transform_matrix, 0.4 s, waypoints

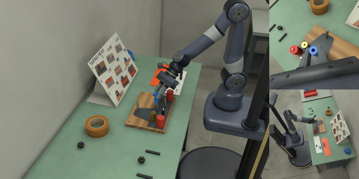R 421 196 139, 42 53 -73, 79 -62 0, 21. Base. Camera 167 1325 997, 26 -77 -58, -95 -31 -1
matrix: 0.452 0.788 0.419 0.421 0.578 -0.616 0.535 0.196 0.679 0.001 -0.734 0.139; gripper: 0.021
base: 0.000 0.000 0.000

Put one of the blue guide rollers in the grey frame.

matrix: 0.453 0.788 0.417 0.417 0.579 -0.615 0.534 0.195 0.678 0.000 -0.735 0.114; gripper: 0.000
